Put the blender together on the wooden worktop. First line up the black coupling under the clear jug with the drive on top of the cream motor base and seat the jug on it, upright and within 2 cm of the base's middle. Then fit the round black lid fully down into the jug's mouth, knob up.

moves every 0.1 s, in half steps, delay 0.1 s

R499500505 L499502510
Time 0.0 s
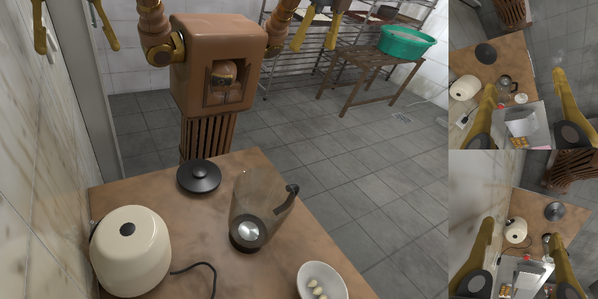C543 R440551360500600500590500544100e446513438 L560550401500600500590500543100e558520476

R518504503498494501500
R550514503497486502493
R587526502493478504500
R614532501490470506492 L501504509
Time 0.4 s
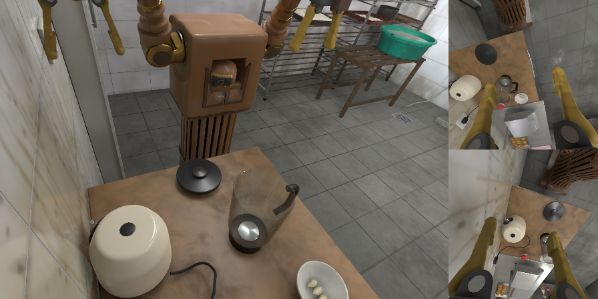C543 R447553360499600499587501550093e449512440 L559550400500600501590500543100e558521476

R627536500488464507500
R632538499488458507491
R632540499488456507500
R632540499487454505491
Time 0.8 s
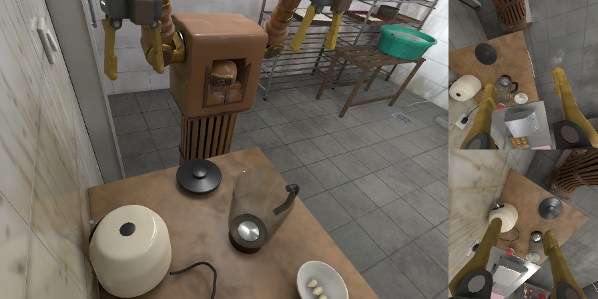C543 R470560359496600491573509568076e460511443 L560550400500600500590500543100e558521475

R632538499487454505500
R632538499487454505492
R630538500488454507500
R630538500487454505491
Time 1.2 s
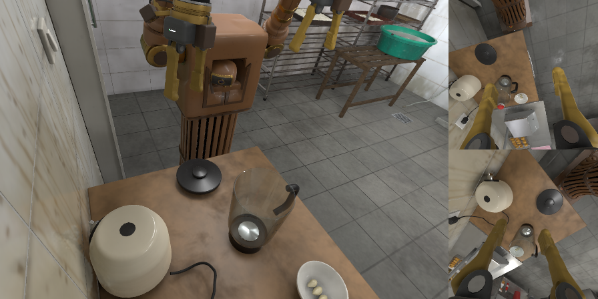C543 R493567358495598483551518584060e470513445 L560550400500600500590500543100e558521475

R629540499487454505500
R629542499485454506493
R625552496487454505500e579556449
R621564494487456505500e570560441
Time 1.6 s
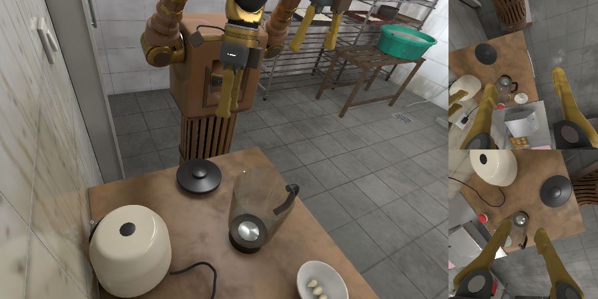C543 R515574357496596474525526593044e480517444 L560550400500600500590500543100e558521476

R607578488487458505500e557560432
R587590486489462504500e545560427
R560594483490470503500e532558423
R533592485494478501500e524556426
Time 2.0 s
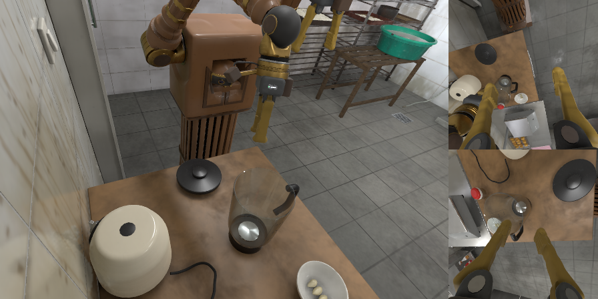C543 R532589355500595468502532595044e487522438 L560550400500600500590500543100e558521476

R514568487496488500500e518548436
R501538495497494499500
hold
hold
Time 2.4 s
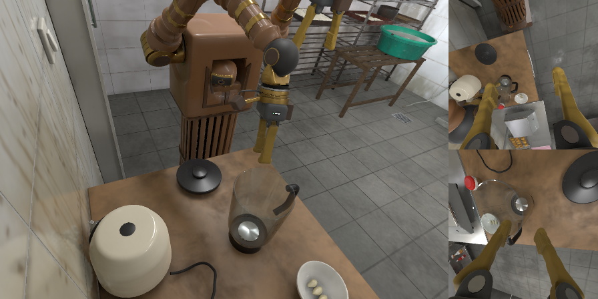C543 R534598353501594466497534594044e488525435 L560550400500600500590500543100e558520476

hold
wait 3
R497496506
hold
R496496505
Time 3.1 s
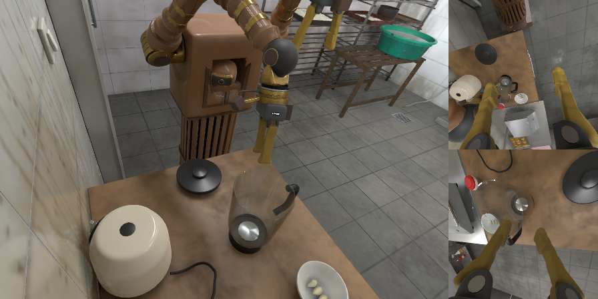C543 R534598353501594466497534594044e488524435 L560550400500600500590500543100e558520476

hold
hold
hold
R497524495
R496552486
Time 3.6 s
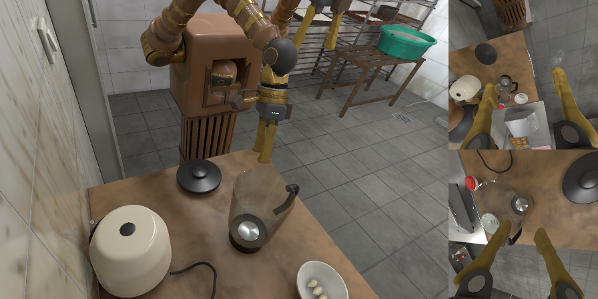C543 R534598353501594466497534594044e488524435 L560550400500600500590500543100e558520476

R496572481
R499572482
R498562489
R500550496498500501500
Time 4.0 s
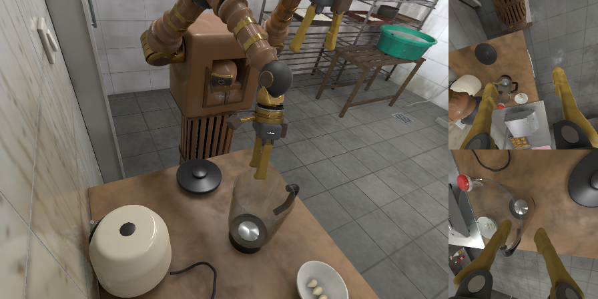C543 R534610349501594466497534594044e490528430 L560550400500600500590500543100e558520476

R499534498
R497520499
R497508502
hold
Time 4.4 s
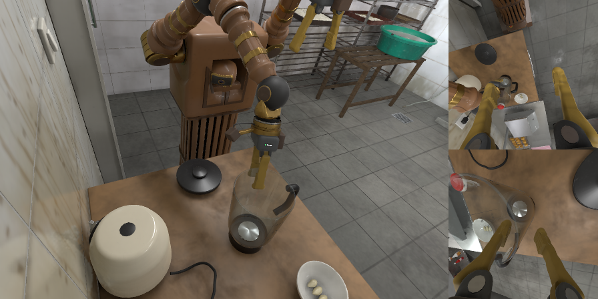C543 R534616348501594466497534594044e492532428 L560550400500600500590500543100e558520476

hold
R499498505500500500460
R499498503500500500460
R498498504500500500460
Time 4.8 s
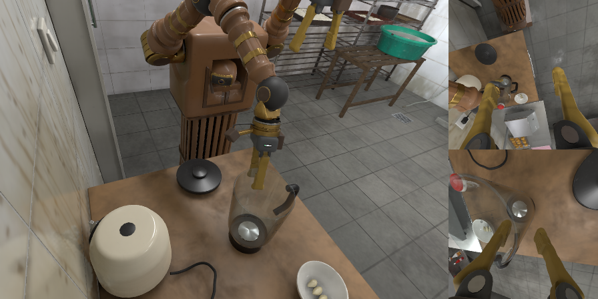C543 R534616348500594466497534594033e492532428 L560550400500600500590500543100e558520476

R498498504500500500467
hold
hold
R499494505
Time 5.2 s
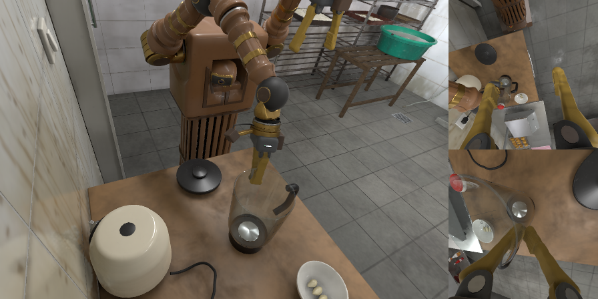C543 R534616348500594466497534594003e492532428 L560550400500600500590500543100e558520476

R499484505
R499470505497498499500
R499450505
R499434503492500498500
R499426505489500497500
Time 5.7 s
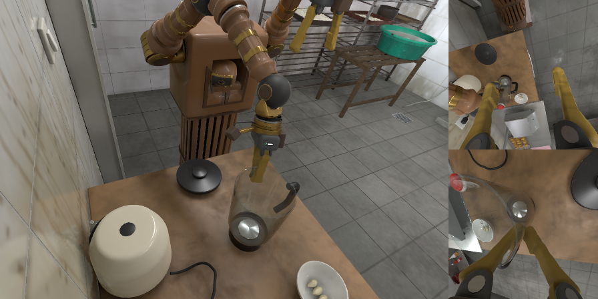C543 R534612348500594466496534594004e490530429 L560550400500600501590500543100e558520476

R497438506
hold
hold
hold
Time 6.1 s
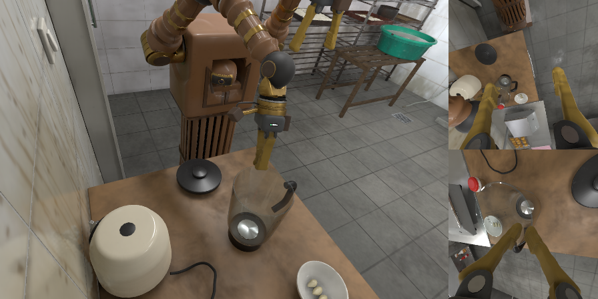C543 R534602348501593462497538593007e489527432 L560550400500600500590500543100e558520476

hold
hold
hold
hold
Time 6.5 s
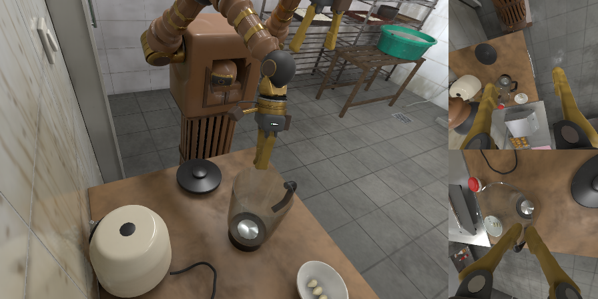C543 R534602348501593463497537593006e489527432 L560550400500600500590500543100e558520476

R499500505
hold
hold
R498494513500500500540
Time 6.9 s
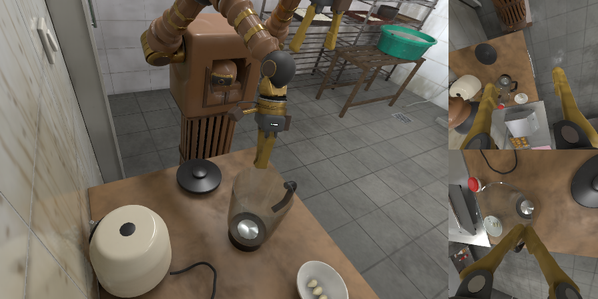C543 R534602348501593463497537593000e489527432 L560550401500600500590500543100e558520476

R497488523500500500540
R497486530503500501540
R497490530507500500527
R498510520
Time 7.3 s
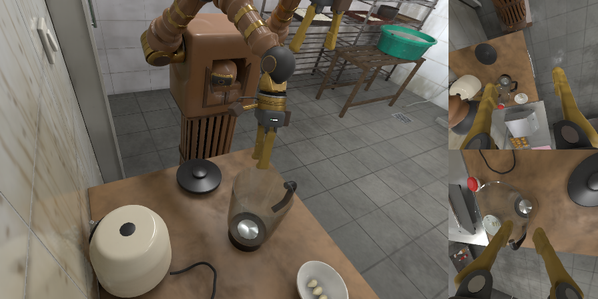C543 R534601351501593464497536593045e488525434 L560550401500600500590500543100e558520476

R499530505
R498552497
R498562492
R497560490
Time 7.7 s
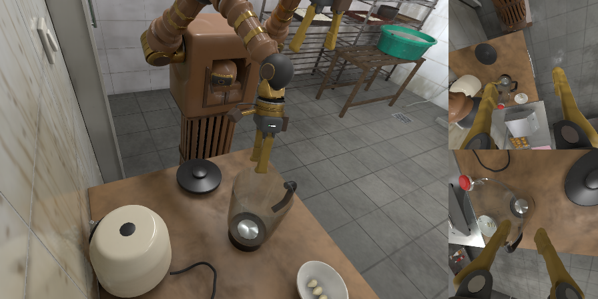C543 R534607351501594466497534594045e489527432 L560550400500600500590500543100e558520476

R498552492
R498536497
R500520500
R498508501
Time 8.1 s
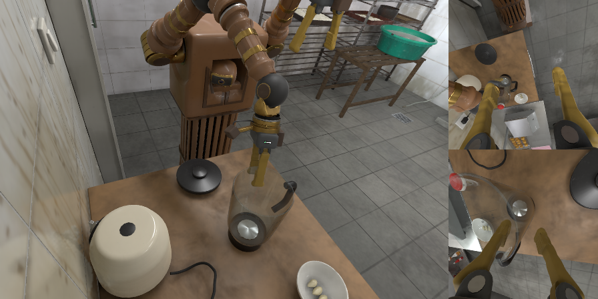C543 R534616349501594466497534594045e491531429 L560550400500600500590500543100e558520476

hold
hold
R498498504500500500460
R499498505500500500460
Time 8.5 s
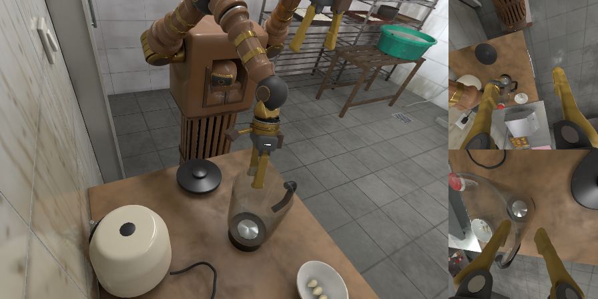C543 R534616349501594466497534594045e491531428 L560550400500600500590500543100e558520476

R499498505500500500460
R499498505500500500466
hold
hold
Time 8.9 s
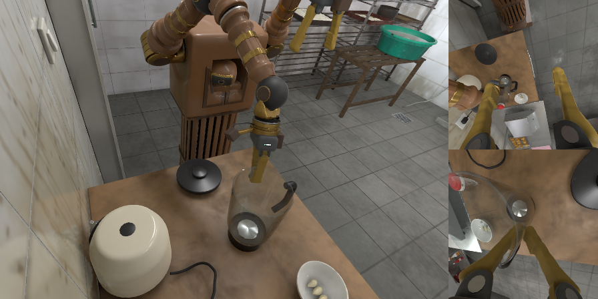C543 R534616349500594466497534594003e492531428 L560550400500600500590500543100e558520476

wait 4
R497496506
hold
hold
hold
R498480504497500499500
R498464504495500499500
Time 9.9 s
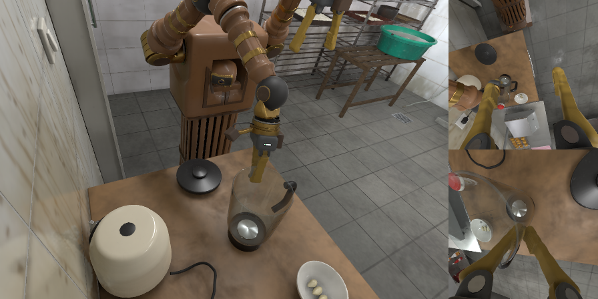C543 R534616349501594466497534594003e491531428 L560550400500600500590500543100e558520476

R498446504
R499440503492500498500
R499450505492500498500
hold
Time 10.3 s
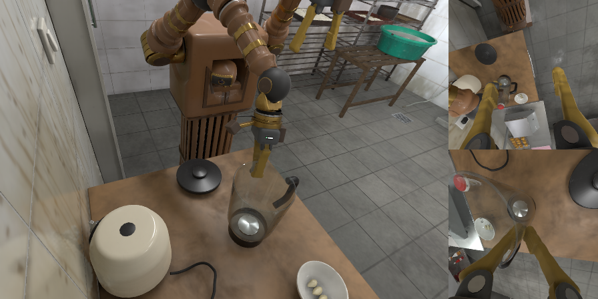C543 R534609349501594465497535594003e490528431 L560550400500600500590500543100e558520476

R499486505
hold
hold
R499492505495500499500
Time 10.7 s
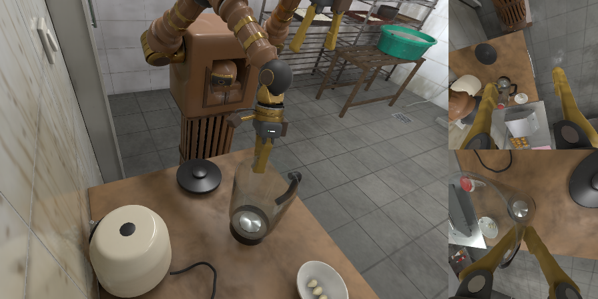C543 R534607349501593464497536593003e490528431 L560550400500600501590500543100e558520476

hold
R497484506e515522475 L499494510e511526456
R496468505e514508473 L499478510e511510456
R498450504e513490471 L499460510e511494456
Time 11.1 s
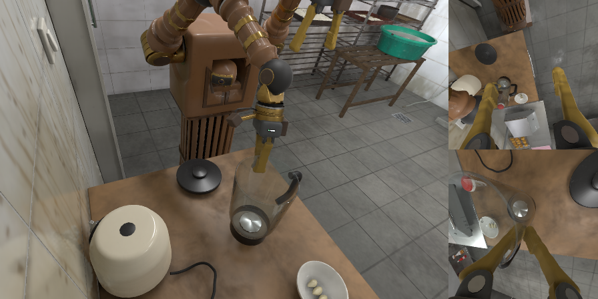C543 R534606349501593464497536593003e490526432 L560548400500600500590500543100e558519476

R498434504495500499500e512478472 L498444513e511488452
R497430506e512474472 L498438513e512488449
R497432506e511476471 L497442511e512488449
R497436506e512478470 L499446510e513488451
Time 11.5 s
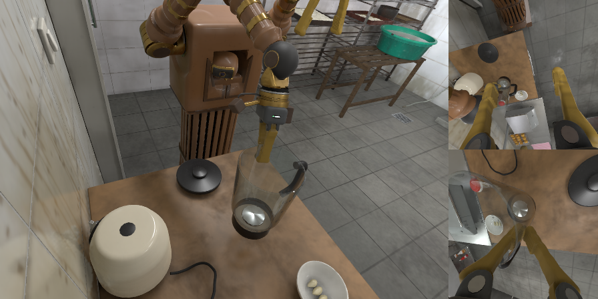C543 R534595349501593463497537593003e490517432 L560538400500600500590500543100e558511475

R499440505e514478469 L499450510e512486453
R499440505e514478469 L500452512e513482455
R497448506e516480468 L498460513e513476462
R497464506e516494465 L498474513e512486465
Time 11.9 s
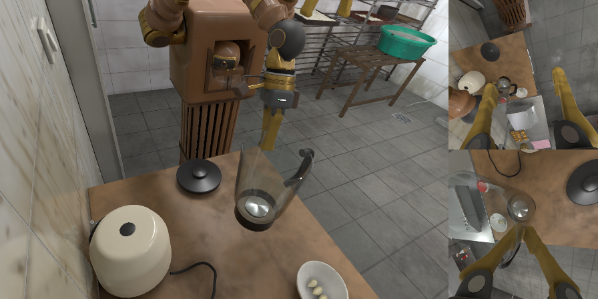C543 R534586349501593463497537593003e490508432 L560529400500600500590500543100e558501475

Re516512465
hold
hold
hold
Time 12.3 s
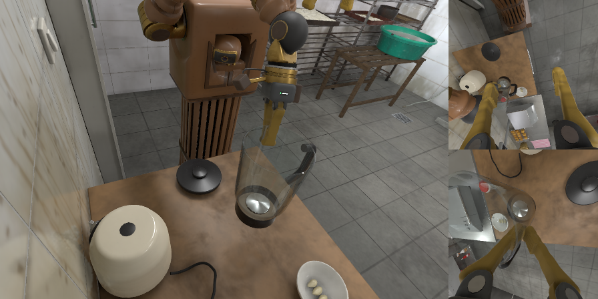C543 R534585349501593463497537593003e490505432 L560527400500600501590500543100e557498476

hold
R493488504495502499500 L498502513
R471478494496510500500
R441462482497518499500
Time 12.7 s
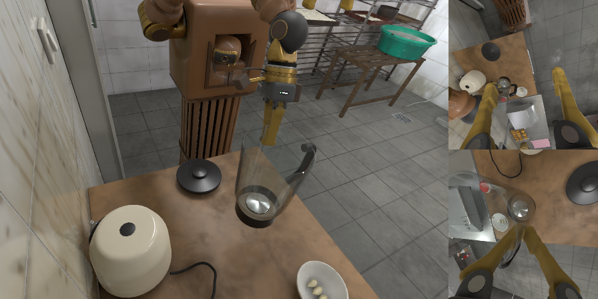C543 R533584349500593463498537593003e490505432 L560527400500600501590500543100e557498476

R410448469497530499500
R391440460496538498500
R381442456496544498500
R380448457497546499500
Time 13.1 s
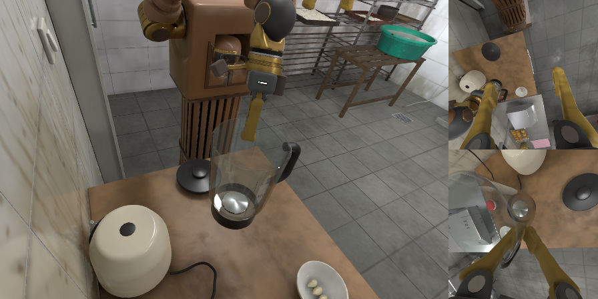C543 R516576341493593464518536591003e483502430 L559527400500600500590500543100e557498476

R379456455497548499500
R377464456496548500500
R374476455496546500500
R375484457496544500500
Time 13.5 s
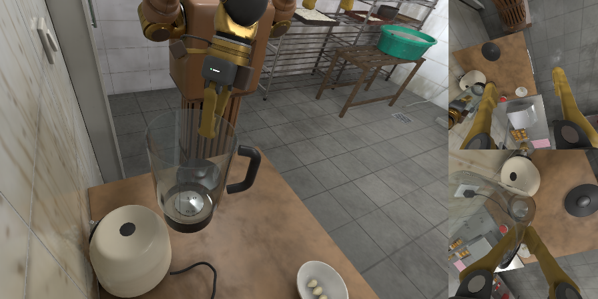C543 R495570333483593468543536583003e477503425 L560527400500600500590500543100e557498476

R384492461498536501500
R399500466497526502500
R426514476497514502500
R450524485
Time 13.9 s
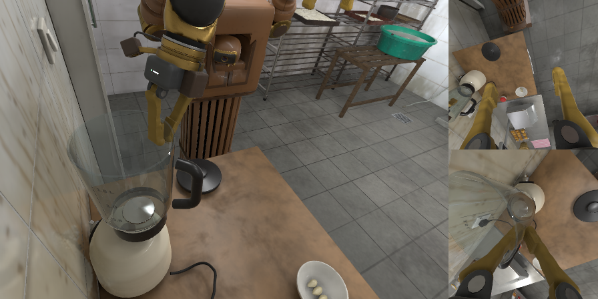C543 R479571326478594472557535574003e472505420 L559527400500600500590500543100e558498476

R475526496
R489524502
R497518506
R500514507
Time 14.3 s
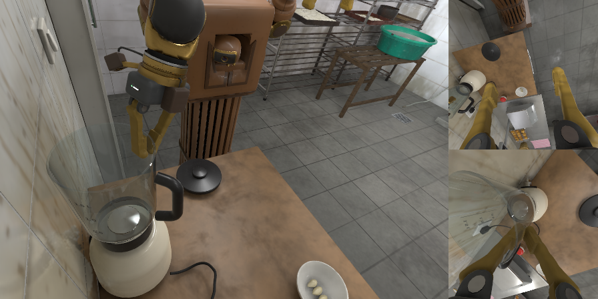C543 R474576324478594472558535573003e470507417 L560527400500600501590500543100e558498476

R500506507
hold
R500494507497500502500
hold
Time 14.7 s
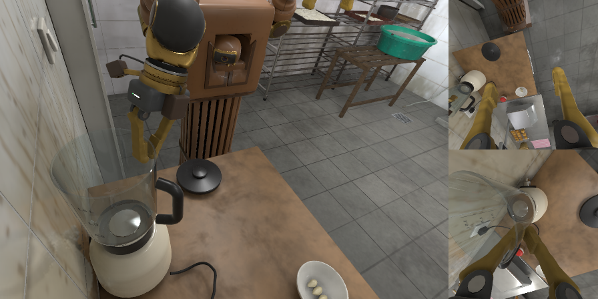C543 R474579324478594473558535573003e470508416 L560527400500600501590500543100e557498476

hold
hold
R499492505497500502500
R499494505
R499496505
